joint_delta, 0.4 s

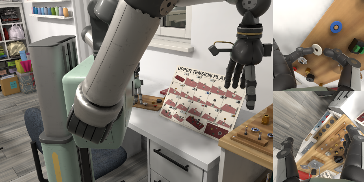R joints 154 18 -123 94 -84 59 60, 467 -131 376, 0 0 -100, 0 100 0, 126, tips 0 -75 145, 23 74 147, 0 74 147, -23 74 147. L joints 61 138 -92 112 -64 20 -10, 71 621 24, 4 -15 -99, -23 96 -16, 22, tips 0 21 129, 23 -102 130, 0 -19 131, -23 -102 129. Torso joints 566. Base. Camera 261 -788 629, -12 93 -35, 99 11 -4

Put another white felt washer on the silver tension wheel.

L500502500504500499502499t500500500i500498499m500500500r500500500
